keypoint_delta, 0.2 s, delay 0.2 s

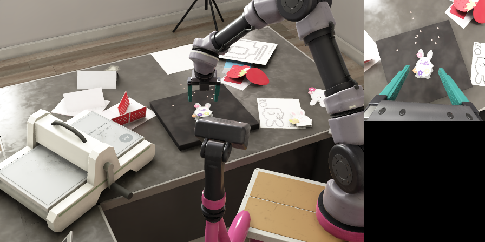R 63 1039 1523, 0 93 36, 100 0 1, 78. Camera 2057, -1 60 80, 100 1 0

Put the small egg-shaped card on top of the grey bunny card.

R501447473494498503503499504
